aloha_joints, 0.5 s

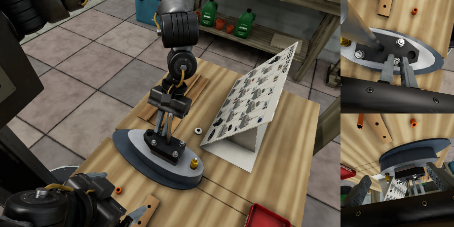R joints 96 27 -93 122 -53 -9 111, 469 -9 992, 17 56 -81, -96 29 0, 110. L joints 108 45 -117 112 -49 20 -120, 480 213 945, -8 -43 -90, -98 18 0, 14. Torso joints 713. Base. Camera 602 -128 1468, -18 61 -77, 94 34 5
[1.880, 0.791, -2.047, 1.955, -0.864, 0.354, -2.101, 0.13, 1.680, 0.467, -1.625, 2.126, -0.929, -0.155, 1.933, 1.00, 0.713, 0.000, 0.000, 0.000]

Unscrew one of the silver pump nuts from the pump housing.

[1.869, 0.826, -2.024, 2.011, -0.853, 0.265, -1.943, 0.00, 1.681, 0.467, -1.625, 2.127, -0.929, -0.155, 1.934, 1.00, 0.713, 0.000, 0.000, 0.000]
